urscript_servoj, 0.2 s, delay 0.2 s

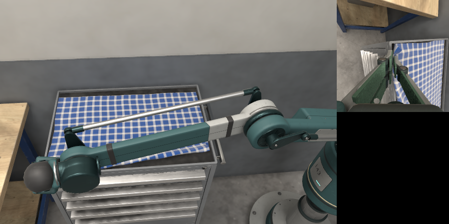R joints -9 74 94 -34 85 14, 1280 32 48, 17 -53 -83, -10 -85 52, 3. Torso joints 180. Camera 963 621 1014, -10 -66 -74, -99 11 4
servoj([-0.1596, 1.2828, 1.6373, -0.5852, 1.4902, 0.2384])
rq_move(251)
set_torso([0.180])

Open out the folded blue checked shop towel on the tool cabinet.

servoj([-0.1585, 1.2968, 1.6318, -0.5786, 1.4942, 0.2357])
rq_move(247)
